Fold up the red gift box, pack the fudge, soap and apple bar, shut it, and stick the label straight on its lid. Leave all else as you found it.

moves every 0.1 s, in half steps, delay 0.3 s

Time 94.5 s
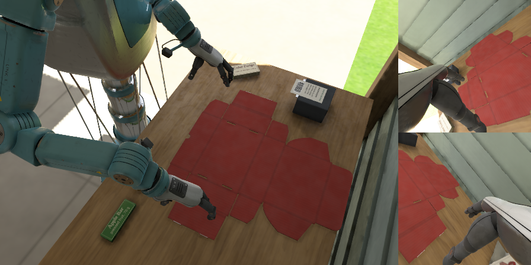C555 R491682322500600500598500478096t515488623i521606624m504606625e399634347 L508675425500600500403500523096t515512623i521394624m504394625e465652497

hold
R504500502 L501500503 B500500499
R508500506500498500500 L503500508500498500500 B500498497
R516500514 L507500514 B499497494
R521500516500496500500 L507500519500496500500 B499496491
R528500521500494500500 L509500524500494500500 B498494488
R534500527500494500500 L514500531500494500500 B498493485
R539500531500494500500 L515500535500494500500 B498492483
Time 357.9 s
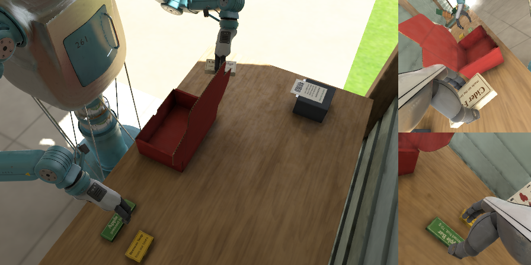C555 R440709331500600500589500455066t515507624i521587625m504587625e346666350 L518696460501600500519500598053t515489624i521421626m504421626e477673528

R500516500 L458500439500516500500
R500516500 L461500436500516500500
R500518500 L463498432500514500500
R499518502 L465498433500512500500
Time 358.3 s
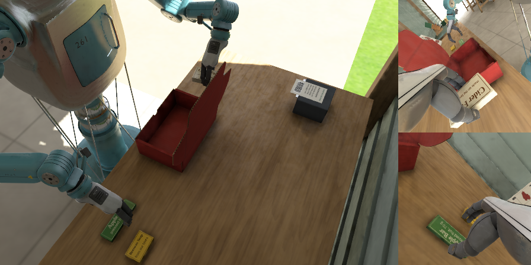C555 R440712331500600500589500455066t515507624i521587625m504587625e346667351 L508696446500600500535500594053t515489624i521421626m504421626e478674519

R499518502 L464502435497508501500
R499516502 L465508438497504501500
R498516499 L468514441500502500500
R498516499 L475532453e494502475
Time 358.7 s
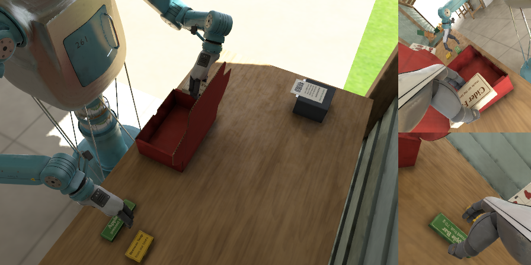C555 R440716331500600500589500455066t515507624i521587625m504587625e347669352 L499696432500600501545499589053t515489624i521421626m504421626e479674508

R500518500 L481554469e492506494
R499518502 L491570487e485514504
R499516502 L496570498
L499544502
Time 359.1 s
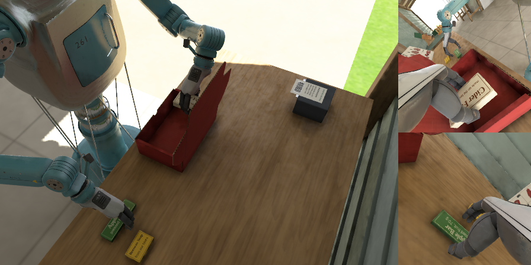C555 R440720331500600500589500455066t515507624i521587625m504587625e347670353 L493700419500600500547500588053t515489624i521421626m504421626e477675499

hold
R500500500 L500500500
hold
Rt500505500i500497500m500497500 L500500500
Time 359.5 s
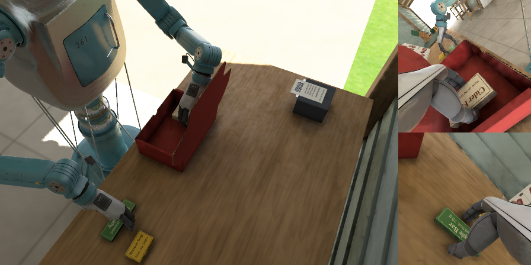C555 R440723331500600500589500455066t515507624i521587625m504587625e347671355 L491713418499600500547500588053t515489624i521421626m504421626e474678500

Rt500507500i500495500m500495500 L503506499
R501500498i500495500 L503512499
Rt500505500i500495500m500495500 L503514499
Rt500504500i500495500m500495500 L501514498
R500500500t500504500i500495500m500495500 L502514496t499483498i500511498
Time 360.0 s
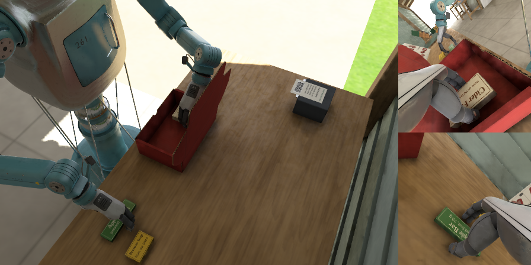C555 R440723331500600500589500455060t516510624i521585625m504585625e347671355 L491714418500600500547500589053t515489624i521421626m504421626e474678500

Rt499504500i500495500m500495500 L503514499
R503502499i500495500m500495500 L503514499
Rt500503500i500495500m500495500 L500514500
Rt500503500i500495500m500495500 L499514497
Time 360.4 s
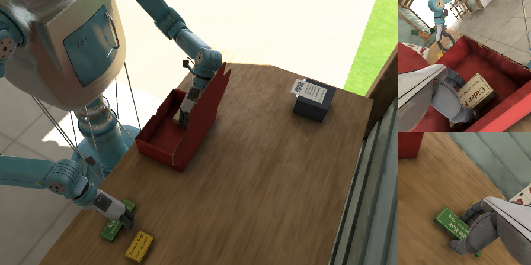C555 R440723331500600500589500455048t516516624i521579625m504579625e347671354 L492718417499600500547500589053t515489624i521421626m504421626e473678499

Rt500504500i500495500m500495500 L501514498
Ri500495500m500495500
Rt500502500i500498500m500499500 L500502500
Rt501508499i500495499m500498499 Lt502483498i500510499m500508498
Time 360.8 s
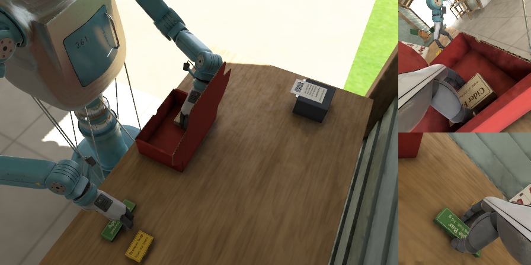C555 R440723331500600500589500455039t515519624i521573625m504573625e347671354 L492721417500600500547500589053t514489624i521421625m504421626e473678499

Rt501514498i500492498m500497499
Rt501516497i500490497m500496498 Lt501487499i500508499m500506499
Rt501517496i500489497m500494498 Lt500496500i500503500m500502500
Rt501516497 Lt499500500i500499500m500499500
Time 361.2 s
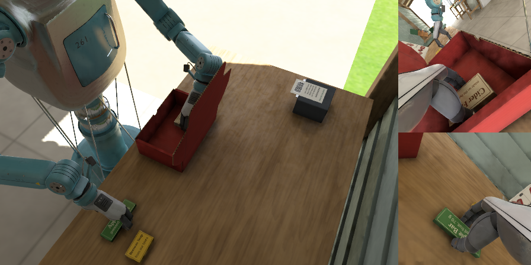C555 R440723331500600500589500455037t515519624i521571626m504571625e347671354 L492722417500600500547500589053t514489624i521421625m504421625e472678499

Lt500501500i500498500m500498500
Lt500501500i500498500m500498500
L500502500t500502500i500498500m500497500
Lt500505500i500494500m500494500
Lt501504500i500494500m500494500
Lt501502500m500494500
hold
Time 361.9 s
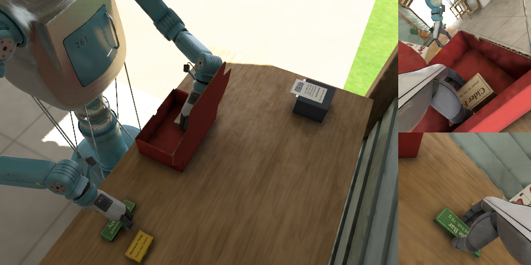C555 R440723331500600500589500455035t515521624i521571625m504571625e347671354 L492722417500600500547500589059t514492624i521418625m504418625e472679499

Lt501499500m500497500
hold
hold
R499474502 L500472500m501499500
R500448504 L500444500m501500500
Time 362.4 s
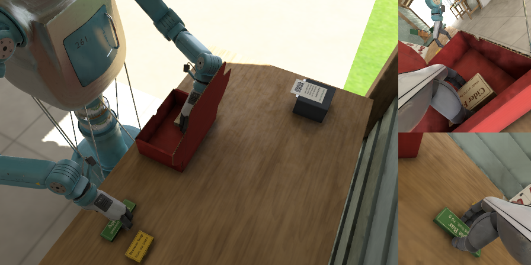C555 R440723331500600500589500455035t515521624i521571625m504571625e347671354 L492722417500600500547500589067t515494624i521413626m504412625e472679499

R502442505 L502432501m500501500
R504448506500498500500 L503432503m500502500
R506454511500496500500 L501428507
R510462518500492500500 L499426513m500501500
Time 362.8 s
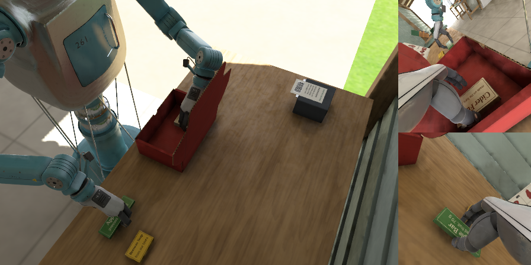C555 R440716331500600500589500455035t515521624i521571625m504571625e347669353 L492714417500600500547500588067t515494624i521413625m505411625e474678499

R513466524500484500500 L500436515
R517468530502478501500 L502452519499498502500
R522470534502474501500 L510464527501492503500
R522472539500470500500 L515474534504486506500
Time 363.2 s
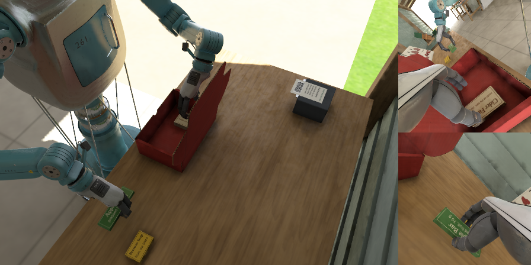C555 R442707335500600500592500460035t515521624i521570625m504571625e347666350 L492699419500600500546500589066t515494624i521413625m504412625e478674500

R522476539500470500500 L519478540502478510500
R523480537501470498500 L522480543503472512500
R522486534501472498500 L526482545503468512500
R519490531500474500500 L527484546503466512500
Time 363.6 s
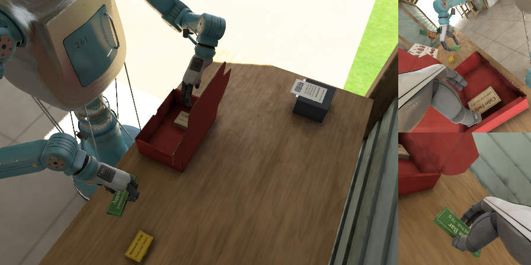C555 R446700342500600499598500479035t515521624i521570625m504571625e351663346 L495691425497600501539501592066t515494624i521413625m504412625e480672503

R519492531502476501500 L527486546504466515500
R516494532502476501500 L526484543502466514500
R517496530500476500500 L525484536503470512500
R516498527500476500500 L523486531504472511500
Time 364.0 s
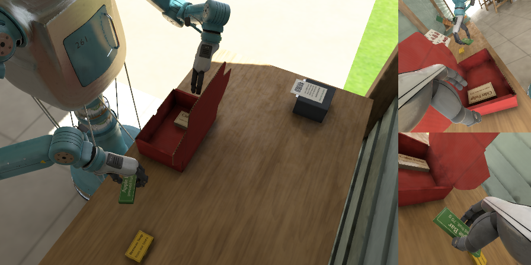C555 R451698349500600500600500500035t515521624i521570625m504571625e356663343 L500687435487599501515501599066t515494624i521413625m504412625e480673511

R516496527500476500500 L522484528502474510500
R514494526501476498500 L521484525499474511500
R515496525501476498500 L521482525498474510500
R515498525500476500500 L522482523498474510500e495502511
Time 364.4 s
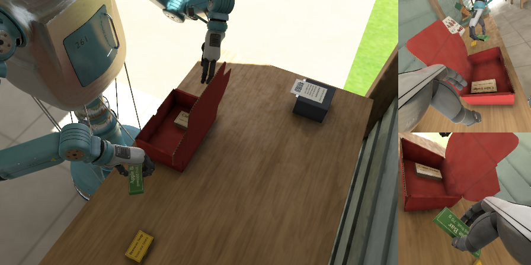C555 R454697356500600500598500518035t515521624i521570625m504571625e361663342 L505684443478598499492500600066t515494624i521413625m504412625e480673517

R514498526500476500500 L520484523497474512500
R517496525500478500500 L521484521497474512500
R518496528502478501500 L522484519495472511500
R517496530500476500500 L523486517495472511500
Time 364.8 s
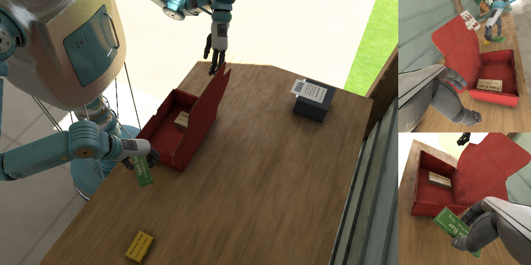C555 R458696361500600500593500536035t515521624i521570625m504571625e366664342 L509680448471595492473500596066t515494624i521413625m504412625e479672521

R517496530500476500500 L521486516495474511500
R519498531500476500500 L521486516493474510500
R521500532500476500500 L519486515493472510500
R522500534500476500500 L518486513493472510500
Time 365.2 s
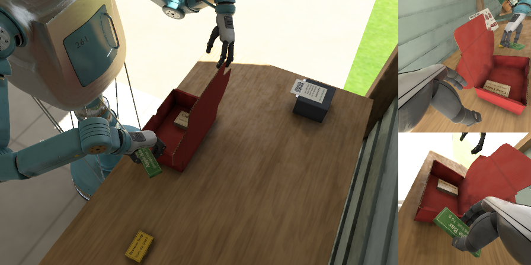C555 R461695368500600500585500552035t515521624i521570625m504571625e373665342 L514676452465592482454500589066t515494624i521413625m504412625e478673523

R523500537500474500500 L518486508491474509500
R525498540500474500500 L517488506491476509500
R526498543500474500500 L514490504492476507500
R524502544500474500500 L513490501492474507500
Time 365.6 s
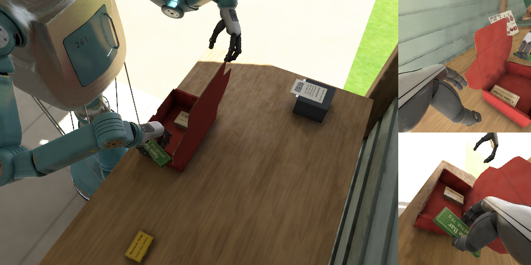C555 R466695375500600500574500567035t515521624i521570625m504571625e382667344 L518673455464588469436501577066t515494624i521413625m504412625e477674526

R523502541500474500500 L512488499492474507500
R524500540500478500500 L512490497492476507500
R523502537501482498500 L511492494490476507500
R518508533500486500500 L510490492489474506500
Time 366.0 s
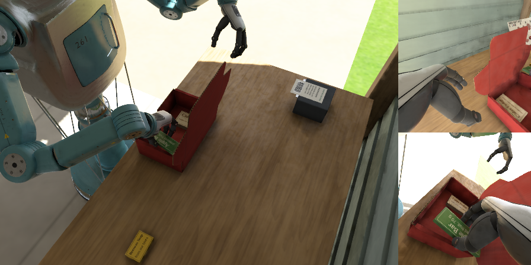C555 R471696384500600500559500580035t515521624i521570625m504571625e392668347 L521670455465583457423501563066t515494624i521413625m504412625e475675526

R516526527500490500500 L509490491489474506500
R514546522500492500500 L509494491489474506500
R509554513 L510494487487474505500e480520477
R504554506 L509494486487474505500
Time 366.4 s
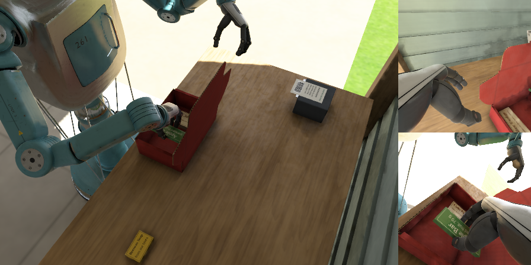C555 R476697392500600500548500588035t515521624i521570625m504571625e401668351 L524668453471578445412501547066t515494624i521413625m504412625e473677525

R501554503501500498500 L506494483487474505500
R500554500 L504494482488476503500
R498534499 L503496488491486500500
hold
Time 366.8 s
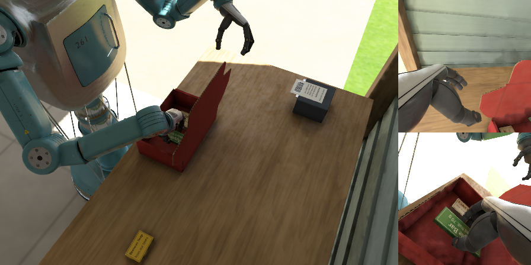C555 R478709394500600500546500589035t515521624i521570625m504571625e402671355 L526666450480571432404500529066t515494624i521413625m504412625e469681520

L500500500500498500500
hold
R501500498
hold
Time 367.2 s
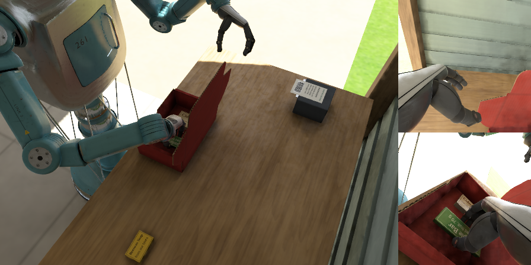C555 R477715394500600500546500589035t515521624i521570625m504571625e400674357 L527666448486567427402501520066t515494624i521413625m504412625e466684517

hold
R502506501
R503512499
R503516499
R502518501t502517496i499490498m501494499
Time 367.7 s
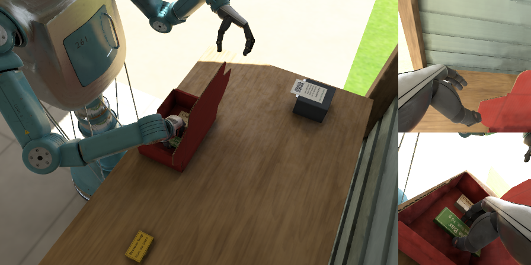C555 R477715394500600500546500589035t515521624i521570625m504571625e400674357 L527666447486567427402501520066t515494624i521413625m504412625e465684517

R502518501
R503516499
R501516498
R500514500
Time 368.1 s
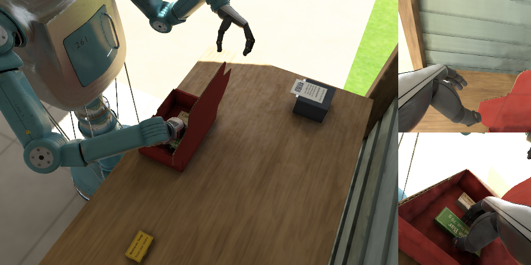C555 R478718394500600500546500589035t515521624i521570625m504571625e400674358 L527666447486567427402501520066t515494624i521413625m504412625e465684517

R499508502
hold
hold
hold
